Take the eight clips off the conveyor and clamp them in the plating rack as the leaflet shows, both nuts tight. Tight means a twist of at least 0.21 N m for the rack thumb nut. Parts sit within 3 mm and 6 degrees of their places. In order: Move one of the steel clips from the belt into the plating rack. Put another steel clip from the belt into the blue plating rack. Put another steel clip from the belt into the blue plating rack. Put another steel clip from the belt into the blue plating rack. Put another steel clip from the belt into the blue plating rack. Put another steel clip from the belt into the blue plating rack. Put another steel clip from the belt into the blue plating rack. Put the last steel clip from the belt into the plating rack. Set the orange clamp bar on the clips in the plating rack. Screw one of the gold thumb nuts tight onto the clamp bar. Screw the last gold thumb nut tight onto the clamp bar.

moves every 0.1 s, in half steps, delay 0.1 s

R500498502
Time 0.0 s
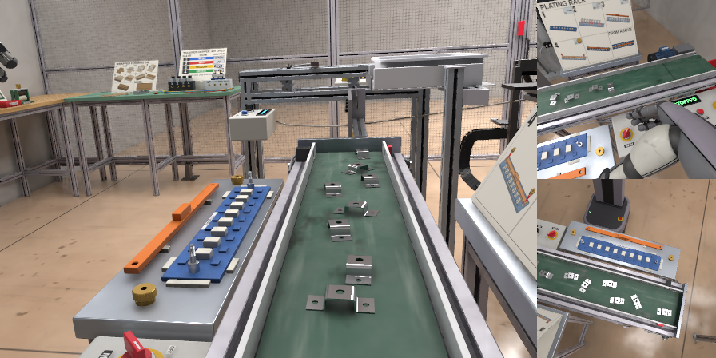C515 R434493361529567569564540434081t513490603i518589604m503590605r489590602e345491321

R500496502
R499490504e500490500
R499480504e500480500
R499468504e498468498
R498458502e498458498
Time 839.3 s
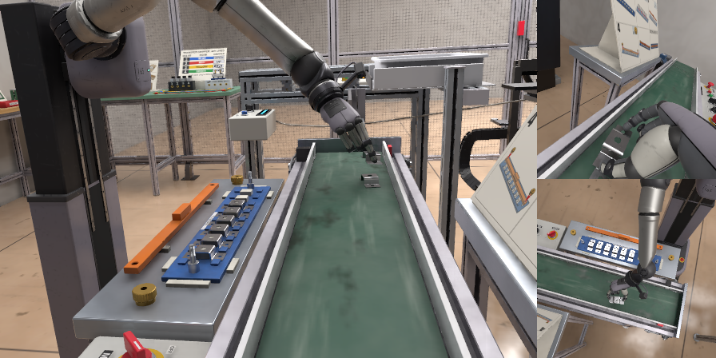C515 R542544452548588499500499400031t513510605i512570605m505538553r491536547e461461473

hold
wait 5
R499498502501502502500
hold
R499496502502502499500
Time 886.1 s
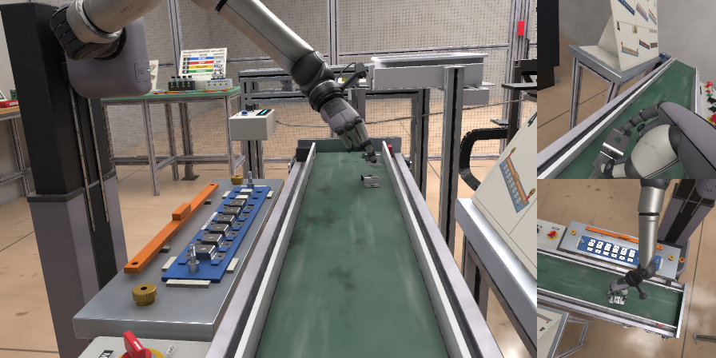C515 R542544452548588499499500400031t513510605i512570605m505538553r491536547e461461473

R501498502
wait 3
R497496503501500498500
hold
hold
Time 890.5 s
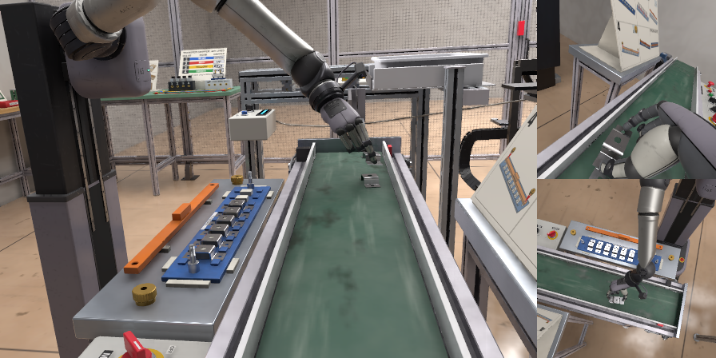C515 R542544452548588500500500400031t513510605i512570605m505538553r491536547e461461473

hold
R497498503500500500500
hold
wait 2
R501498502500502500500
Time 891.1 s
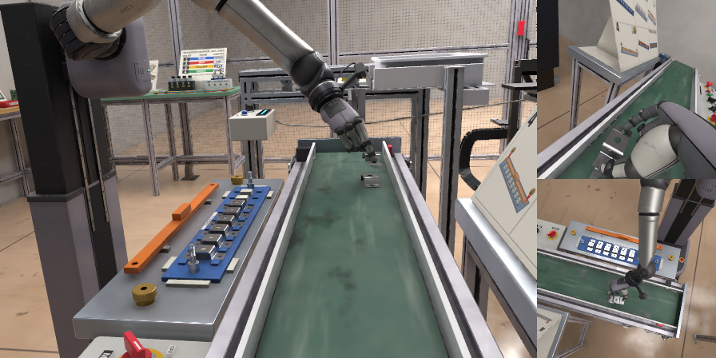C515 R542544452548588499499499400031t513510605i512570605m505538553r491536547e461461473

hold
hold
hold
hold
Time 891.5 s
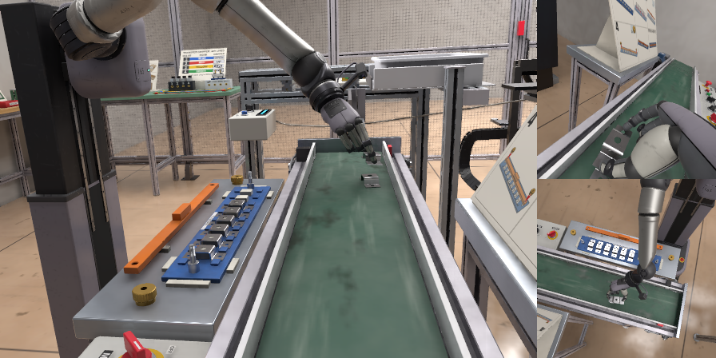C515 R542544452548588499498499400031t513510605i512570605m505538553r491536547e461461473

R497496505500498500500
R497496505500496500500
hold
hold
hold
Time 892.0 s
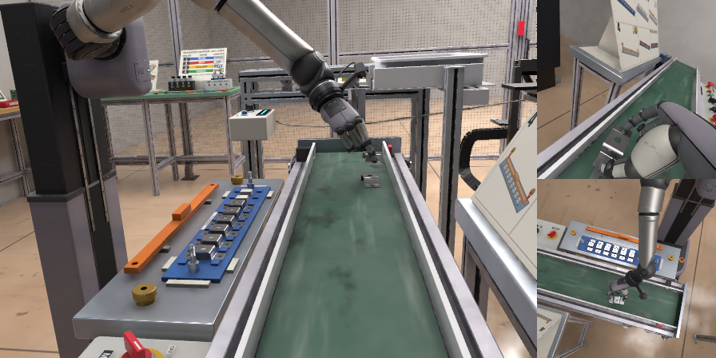C515 R542544453548588500500500400031t513510605i512570605m505538553r491536547e461461473

R499498502500502500500
hold
R499498502500502500500
hold
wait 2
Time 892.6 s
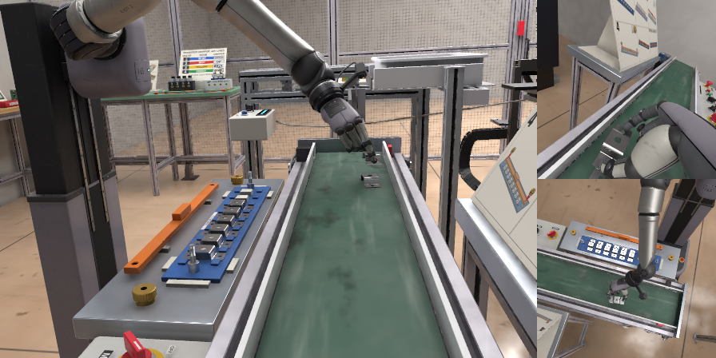C515 R542544452548588499499500400031t513510605i512570605m505538553r491536547e461461473

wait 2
R499498502500498500500
R497498503502496499500
hold
R497496503500498500500
hold
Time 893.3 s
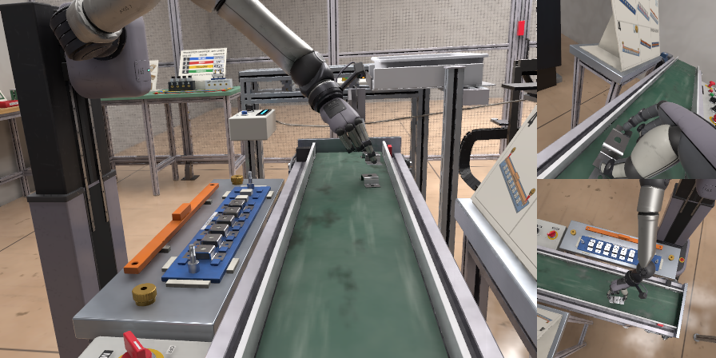C515 R542544453548588501500501400031t513510605i512570605m505538553r491536547e461461473

hold
hold
R499498502500502500500
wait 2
R501498502
